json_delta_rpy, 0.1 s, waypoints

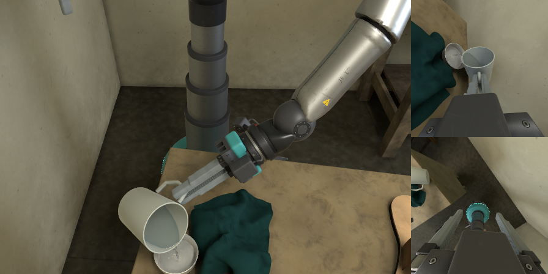R 401 13 1177, 0 0 -100, 0 -100 0, 80. L 418 378 956, 82 -33 -47, 34 -38 86, 8. Camera 634 668 1473, -47 -51 -72, -73 68 0

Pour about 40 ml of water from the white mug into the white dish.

{"right": {"position": {"x": -0.1, "y": 0.0, "z": 0.0}}, "left": {"position": {"x": 0.1, "y": 0.0, "z": 0.5}, "rotation": {"roll": -0.3, "pitch": -0.2, "yaw": 0.0}, "grip": 0.00}}
